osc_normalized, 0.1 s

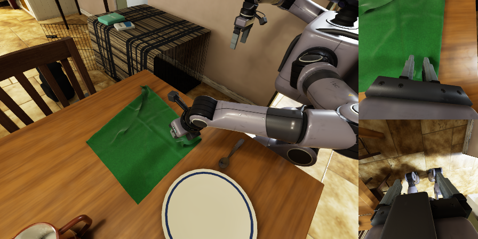R 403 18 889, 0 0 -100, 0 -100 0, 94. L 272 605 800, 45 -11 -89, -25 -97 0, 24. Camera 40 888 1278, 42 -51 -75, -73 -68 6

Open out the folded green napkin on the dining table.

[0.000, 0.000, 0.000, 0.000, 0.000, 0.000, -1.00, 0.000, -0.005, -0.003, 0.001, -0.001, -0.006, 0.48]
